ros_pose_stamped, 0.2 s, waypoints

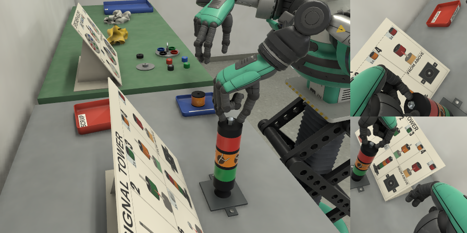R 406 70 267, 0 0 -100, 78 63 0, 75, tips 15 2 125, 24 92 126, 6 92 125, -10 40 66, -21 39 59. L 431 299 218, 0 1 -100, -95 33 0, 9, tips 15 -29 124, 15 -65 125, 7 -42 70, -10 -40 63, -22 -39 56. Base. Camera 614 761 518, -12 -84 -53, -99 15 -1
right_pose: {position: {x: 0.4064, y: 0.0696, z: 0.2674}, orientation: {x: 0.429, y: 0.903, z: -0.001, w: 0.001}}
right_gripper: {position: 0.0746}
right_thumb: {thumb_x: 0.0151, thumb_y: 0.0020, thumb_z: 0.1246}
right_index: {index_x: 0.0238, index_y: 0.0917, index_z: 0.1255}
right_middle: {middle_x: 0.0062, middle_y: 0.0916, middle_z: 0.1253}
right_ring: {ring_x: -0.0098, ring_y: 0.0400, ring_z: 0.0665}
right_little: {little_x: -0.0210, little_y: 0.0390, little_z: 0.0593}
left_pose: {position: {x: 0.4314, y: 0.2987, z: 0.2179}, orientation: {x: -0.581, y: 0.814, z: 0.005, w: 0.003}}
left_gripper: {position: 0.0093}
left_thumb: {thumb_x: 0.0151, thumb_y: -0.0291, thumb_z: 0.1242}
left_index: {index_x: 0.0154, index_y: -0.0649, index_z: 0.1255}
left_middle: {middle_x: 0.0065, middle_y: -0.0419, middle_z: 0.0701}
left_ring: {ring_x: -0.0102, ring_y: -0.0397, ring_z: 0.0625}
left_little: {little_x: -0.0218, little_y: -0.0388, little_z: 0.0563}
base: {forward: 0.0000, left: 0.0000, turn_left: 0.000}

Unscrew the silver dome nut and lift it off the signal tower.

right_pose: {position: {x: 0.4068, y: 0.0695, z: 0.2672}, orientation: {x: 0.429, y: 0.903, z: -0.002, w: 0.001}}
right_gripper: {position: 0.0747}
right_thumb: {thumb_x: 0.0152, thumb_y: 0.0017, thumb_z: 0.1247}
right_index: {index_x: 0.0238, index_y: 0.0914, index_z: 0.1255}
right_middle: {middle_x: 0.0065, middle_y: 0.0918, middle_z: 0.1253}
right_ring: {ring_x: -0.0100, ring_y: 0.0404, ring_z: 0.0658}
right_little: {little_x: -0.0207, little_y: 0.0389, little_z: 0.0592}
left_pose: {position: {x: 0.4327, y: 0.2985, z: 0.2179}, orientation: {x: -0.377, y: 0.926, z: 0.000, w: 0.003}}
left_gripper: {position: 0.0097}
left_thumb: {thumb_x: 0.0153, thumb_y: -0.0297, thumb_z: 0.1242}
left_index: {index_x: 0.0152, index_y: -0.0648, index_z: 0.1254}
left_middle: {middle_x: 0.0066, middle_y: -0.0419, middle_z: 0.0721}
left_ring: {ring_x: -0.0102, ring_y: -0.0395, ring_z: 0.0638}
left_little: {little_x: -0.0211, little_y: -0.0387, little_z: 0.0573}
base: {forward: 0.0001, left: 0.0000, turn_left: 0.000}
